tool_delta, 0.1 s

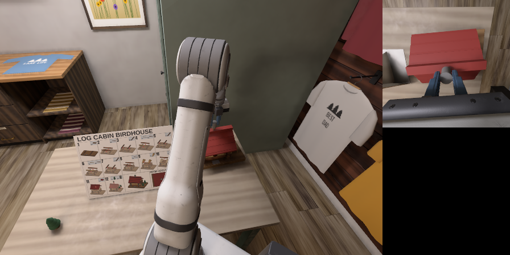R 113 559 652, 0 100 0, 97 0 25, 24. Base. Head -59 42. Camera 793, 0 67 74, 100 0 0

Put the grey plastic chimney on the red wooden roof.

R500500505500500500490 B500500500
